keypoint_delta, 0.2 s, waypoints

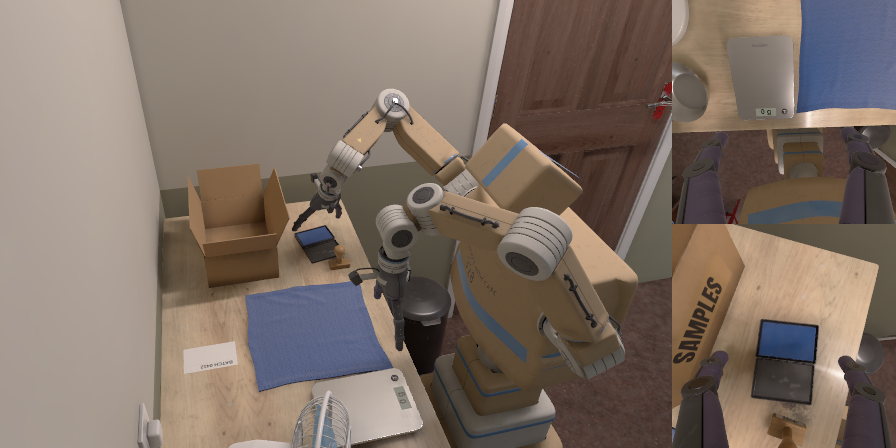R -43 979 1338, -22 91 34, 87 3 49, 126, tips 0 -73 146, 0 73 147. L 120 845 814, 0 100 0, -23 0 97, 126, tips 0 75 146, 0 -74 147. Camera 1071, 1 59 80, 100 -1 0

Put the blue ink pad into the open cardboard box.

R495526500503502510510498498t500500500i500500500 L500500500500500500500500500
